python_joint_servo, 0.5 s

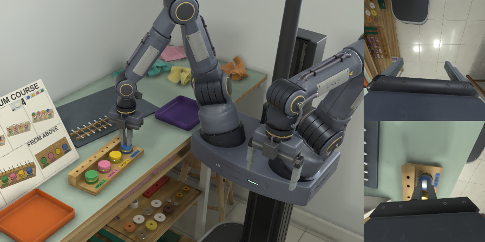R joints -20 23 -61 123 9 32 -63, 309 -378 58, 1 0 -100, -34 94 -1, 12. L joints -13 8 1 100 -20 78 19, 394 206 263, 0 0 -100, 0 100 0, 110. Torso joints 505. Base. Camera 1292 570 977, -69 -50 -52, -61 79 5
right.servo_j([-0.352, 0.409, -1.068, 2.155, 0.150, 0.561, -1.101])
right.gripper.move(0.012)
left.servo_j([-0.227, 0.147, 0.018, 1.744, -0.350, 1.354, 0.340])
left.gripper.move(0.110)
torso.move(0.505)
base.move(0.000, 0.000, 0.000)

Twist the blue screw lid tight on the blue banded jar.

right.servo_j([-0.443, 0.618, -1.265, 2.166, 0.596, 0.591, -0.376])
left.servo_j([-0.230, 0.149, 0.020, 1.736, -0.350, 1.362, 0.342])
torso.move(0.503)
